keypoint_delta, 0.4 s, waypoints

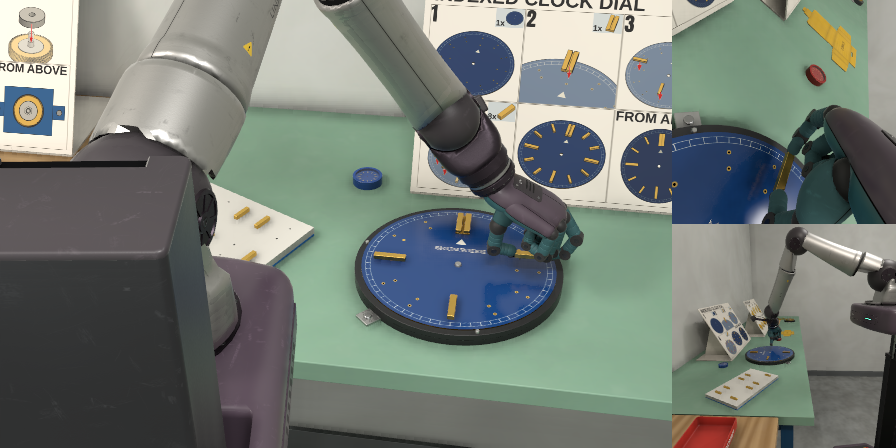R 228 775 1005, 0 100 0, 98 0 -18, 23, tips 16 21 107, 17 73 107, 6 45 63, -10 42 56, -22 41 51. Base. Camera 812, -1 58 82, 100 2 0

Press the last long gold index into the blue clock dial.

R500513501515499495484499502t501515495i502486494m500500500r500500500l501499501 B500500500
